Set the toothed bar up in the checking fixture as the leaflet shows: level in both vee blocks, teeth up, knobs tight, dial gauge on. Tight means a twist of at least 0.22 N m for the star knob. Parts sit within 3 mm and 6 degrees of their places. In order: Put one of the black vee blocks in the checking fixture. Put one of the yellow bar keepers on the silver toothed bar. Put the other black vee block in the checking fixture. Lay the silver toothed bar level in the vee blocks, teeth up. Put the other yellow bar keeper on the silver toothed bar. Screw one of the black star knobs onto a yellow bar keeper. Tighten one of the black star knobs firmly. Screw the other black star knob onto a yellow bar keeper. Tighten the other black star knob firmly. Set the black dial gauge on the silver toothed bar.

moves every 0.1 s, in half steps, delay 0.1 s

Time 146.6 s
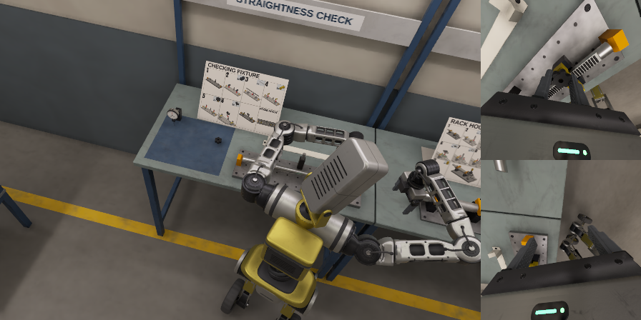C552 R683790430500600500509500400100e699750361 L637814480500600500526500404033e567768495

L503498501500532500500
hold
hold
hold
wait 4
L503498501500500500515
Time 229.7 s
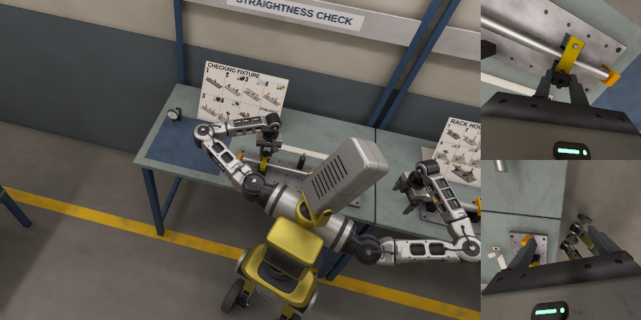C552 R683790430500600500509500400100e699749361 L554814501500600500403500524032e484768484

L500500500500596500500
L500500500501596502500e503496501
L500500500501598502500
L500500500500598500500
L500500500501598502500
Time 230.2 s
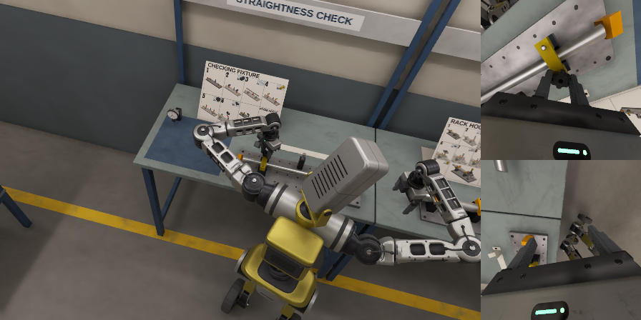C552 R683790430500600500509500400100e699749361 L554814501500600500453500588032e484767484

L502500499501598502500
L502500499500598500500
L502500499500598500500e502494499
L502500499500598500500
L502500499500598500500
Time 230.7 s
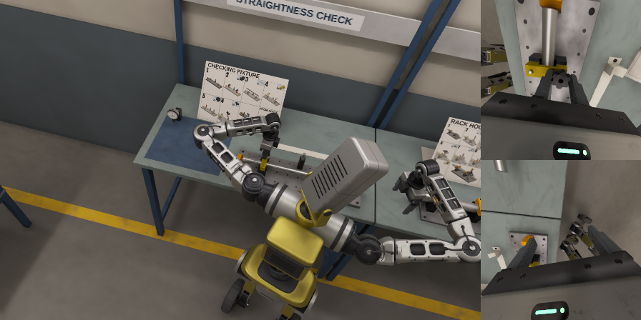C552 R683791430500600500509500400100e699749361 L554814501500600500543500590032e484768484

L502500499500598500500
L502500499500596500500
L502500499500596500500
L502498499500598500500
L502498499500598500500
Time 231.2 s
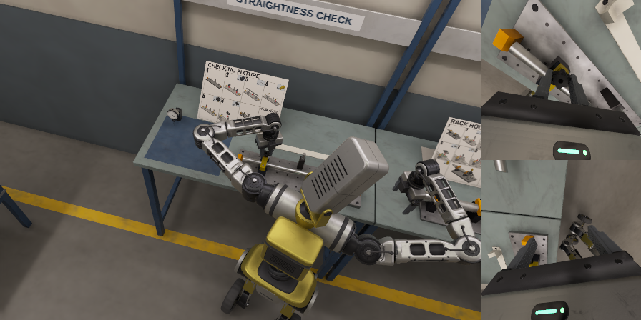C552 R683790430500600500509500400100e699749361 L554814501500600500599500510032e485768485

L500498500500598500500e502494499
L499498498500598500500
L499498498500598500500
L499498498500588500500
L500498500500568500500
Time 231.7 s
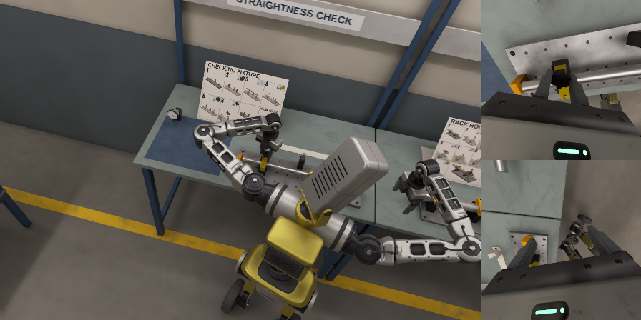C552 R683790430500600500509500400100e699749361 L554814501500600500568500426032e485768485

L500498500500544500500
L500498500500520500500
hold
hold
hold
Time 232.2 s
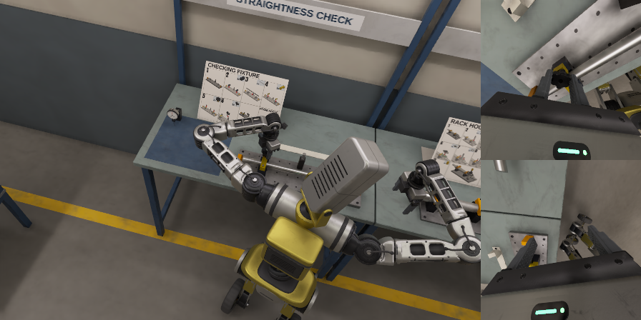C552 R683790430500600500509500400100e699749361 L554814501500600500545500411032e485768485

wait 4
L500498500500500500515
hold
hold
L499502498500488500500
L499502498500472500500
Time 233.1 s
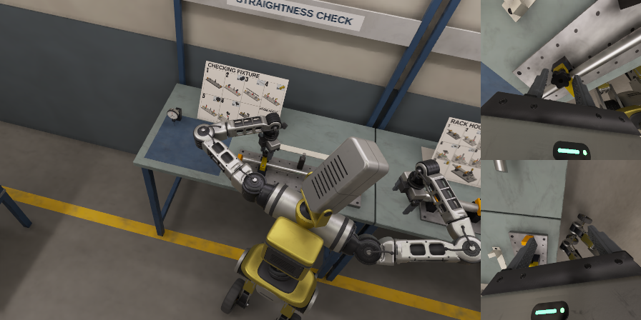C552 R683790430500600500509500400100e699749361 L554814501500600500546500411047e485768485

L500500500500462500500
L500500500500454500500
L500500500500436500500
L500500500500418500500e502494499
L500500500500408500500
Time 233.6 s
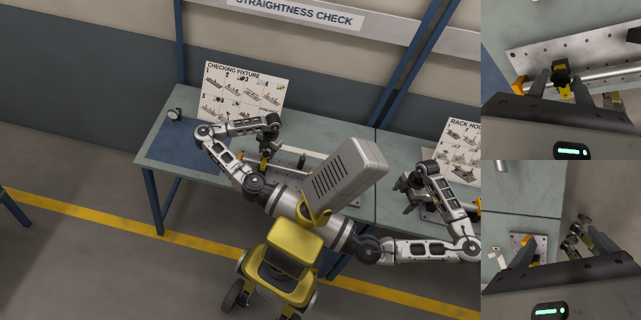C552 R683791430500600500509500400100e699749361 L554814501500600500587500451047e485768485

L500500500500406500500
L500502500500406500500
L500500500500406500500
L500500500500404500500
L500500500500404500500e499492498
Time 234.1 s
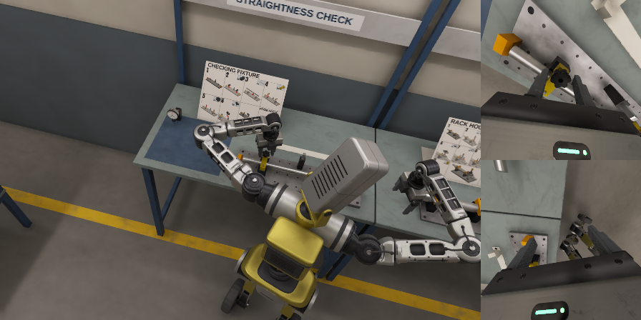C552 R683790430500600500509500400100e699749361 L554814501500600500592500538047e485768485

L500500500500406500500
L500500500502406499500
L500502500500406500500
L500500500500406500500
L500498500500406500500
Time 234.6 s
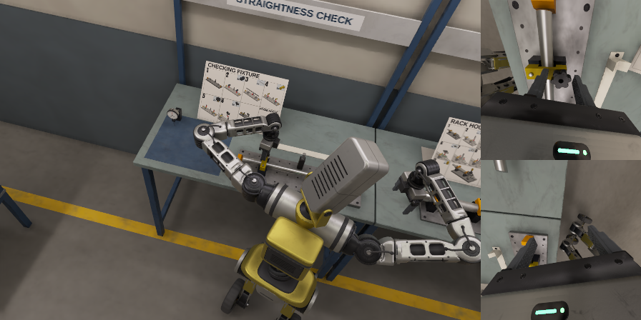C552 R683790430500600500509500400100e699749361 L554814501499600500527500596047e485768485

L500500500502404499500
L500500500502404499500
L500500500500406500500
L500500500500406500500e497496499
L500500500500406500500
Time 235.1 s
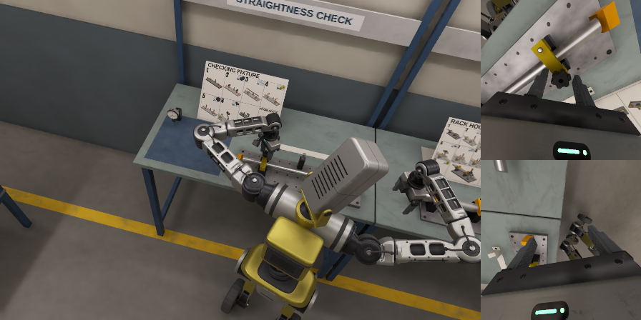C552 R683790430500600500509500400100e699749361 L554814501499600500440500580047e485768485

L500500500500406500500
L500500500500404500500
L500500500500404500500
L500500500500406500500e499492498
L500500500500406500500
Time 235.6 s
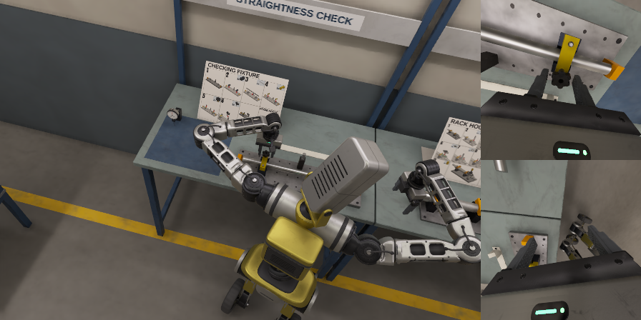C552 R683791430500600500509500400100e699749361 L554814501500600500400500502047e485767484

L500500500502406499500
L500500500500406500500
L500500500500406500500
L500500500500422500500
L500500500500442500500
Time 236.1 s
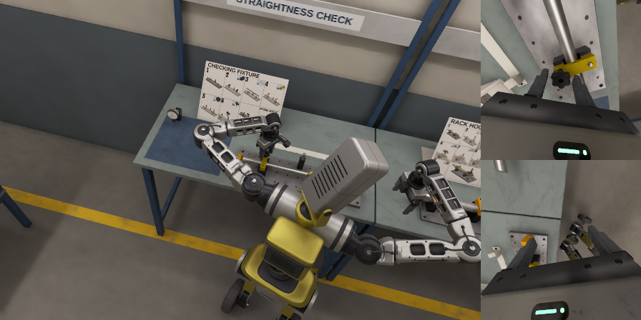C552 R683790430500600500509500400100e699749361 L554814501500600500429500430047e484767484

L500500500500466500500
hold
hold
L500500500500500500492
hold
hold
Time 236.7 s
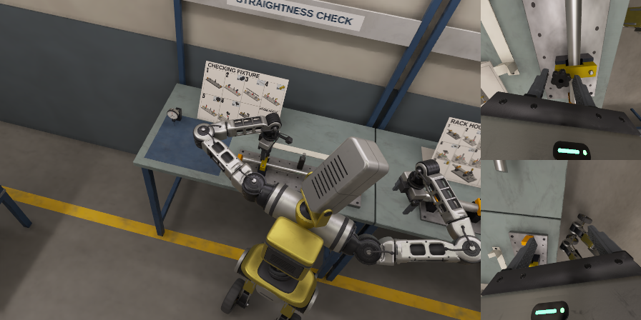C552 R683790430500600500509500400100e699749361 L554814501500600500446500416047e485767484

hold
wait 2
L500500500500502500492
hold
L500500500500500500492
hold
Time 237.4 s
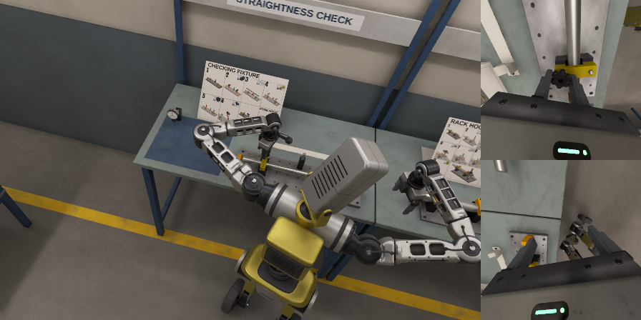C552 R683790430500600500509500400100e699749361 L554814501500600500445500417033e484767484

hold
L500500500500514500500
L500500500500534500500
L500500500500558500500
L500500500500578500500
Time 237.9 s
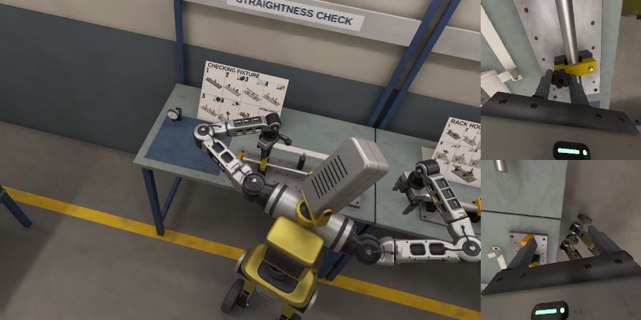C552 R683790430500600500509500400100e699749361 L554814501500600500426500433032e484767484

L500500500500586500500e499494498
L500500500500588500500
L500500500500590500500
L500500500500590500500
L500500500500588500500
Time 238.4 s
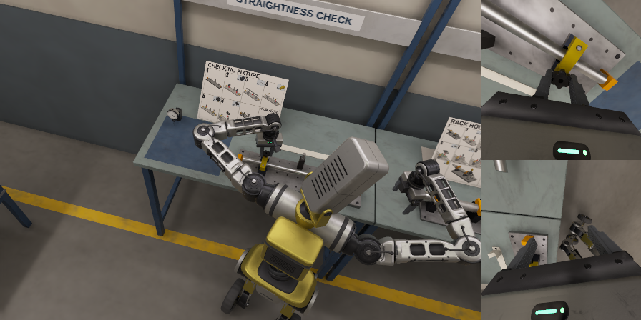C552 R683790430500600500509500400100e699749361 L554814501500600500401500511032e484767484

L500500500500588500500
L500500500500590500500
L500500500501590502500
L500498500501588502500
L500498500501588502500e500494500
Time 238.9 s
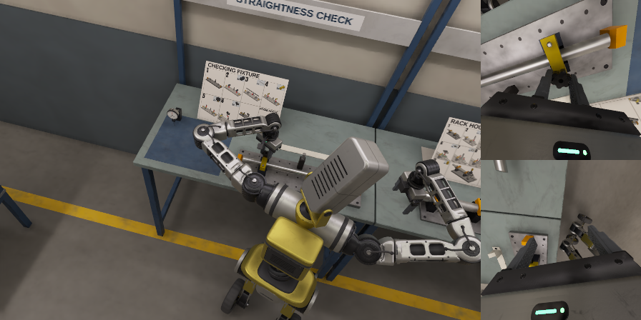C552 R683790430500600500509500400100e699749361 L554814501500600500443500582032e484768484

L500498500501590502500
L500498500501590502500
L500498500501588502500
L500498500501588502500
L500498500500590500500
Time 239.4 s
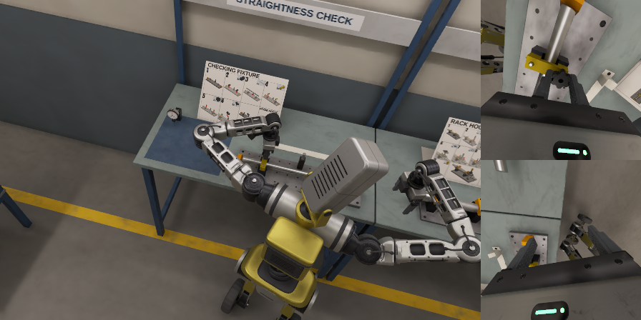C552 R683790430500600500509500400100e699749361 L554814501500600500524500597032e484768484

L500498500500590500500
L500498500500588500500
L500498500500586500500e502492499
L500498500500574500500
L500498500500554500500
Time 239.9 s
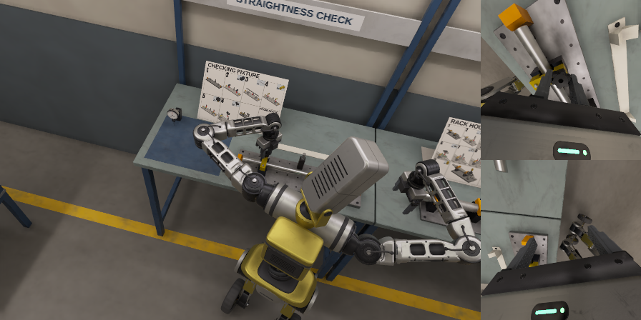C552 R683790430500600500509500400100e699749361 L554814501500600500587500549032e484767484

L500498500500532500500
hold
hold
hold
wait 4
L500498500500506500500
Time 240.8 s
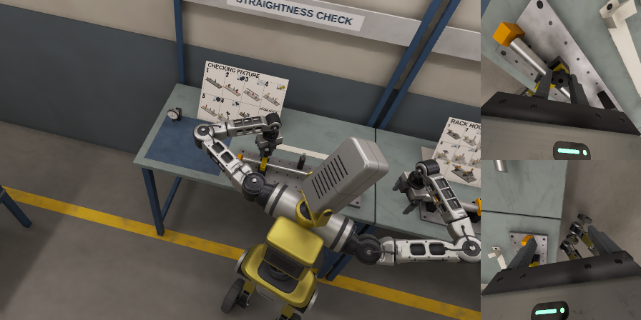C552 R683790430500600500509500400100e699749361 L554814501500600500593500537032e485768484

L500498500500514500500
L500498500500522500500
L500498500500528500500
L500498500500532500500
L500498500500532500500
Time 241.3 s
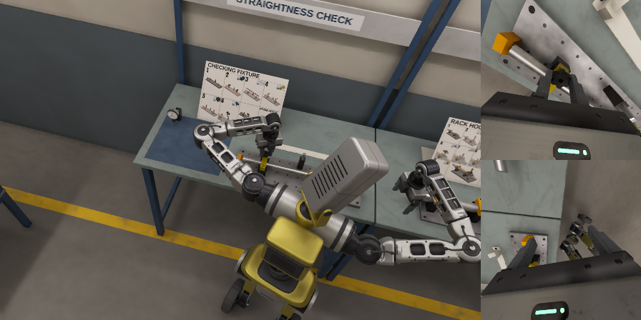C552 R683790430500600500509500400100e699749361 L554814501500600500598500520032e485768485

L500498500500532500500
L500498500500532500500
L500498500500534500500
L500498500500532500500
L500498500500526500500
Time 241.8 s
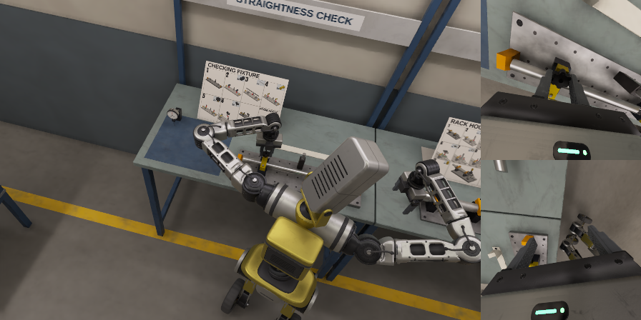C552 R683790430500600500509500400100e699749361 L554814501500600500599500488033e485768485

L500498500500522500500
hold
hold
hold
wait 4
L499498498500504500519
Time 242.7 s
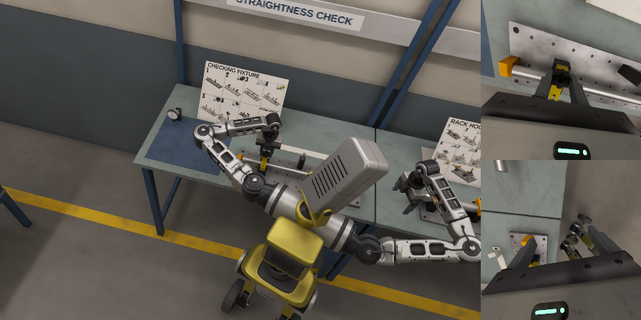C552 R683790430500600500509500400100e699749361 L554814501500600500598500480033e485768485

hold
hold
L500500500
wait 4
L500502500
hold
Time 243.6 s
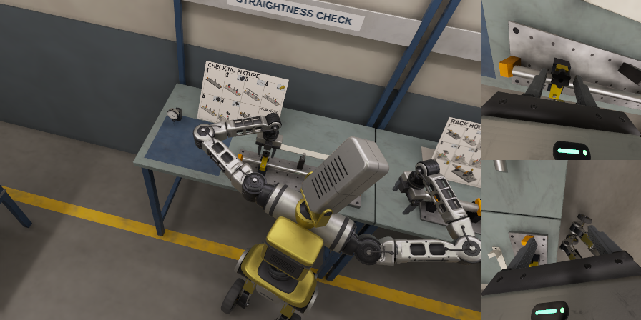C552 R683791430500600500509500400100e699749361 L554814501500600500598500479052e485768485

L500502500
hold
hold
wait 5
L500490500
L500478500
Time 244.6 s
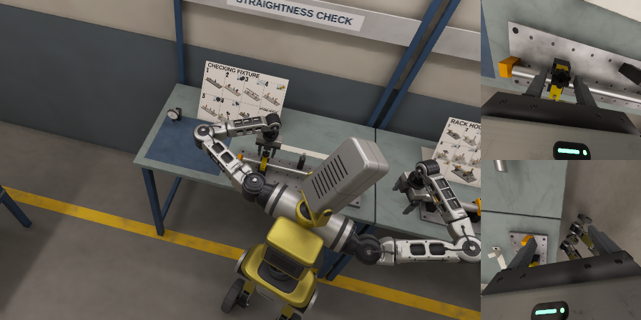C552 R683790430500600500509500400100e699749361 L554814501500600500598500479052e485768485

L500464500500498500500
L500456500500496500500
L500458500500488500500
L501464502500478500500
L500468500500474500500
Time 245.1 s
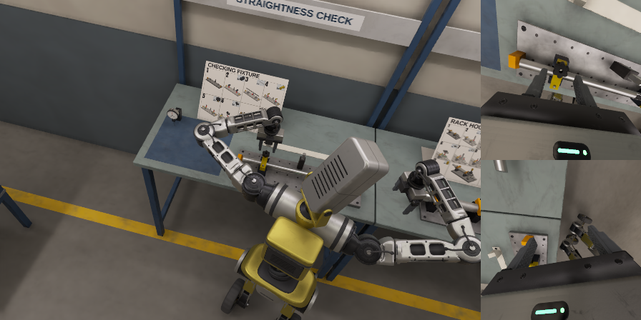C552 R683790430500600500509500400100e699749361 L554803501500600500599500488052e486766486

L500470500500472500500
L500470500500470500500
L500470500500470500500e504482501
L502472499500472500500e503486501
L500476500500474500500e505492503
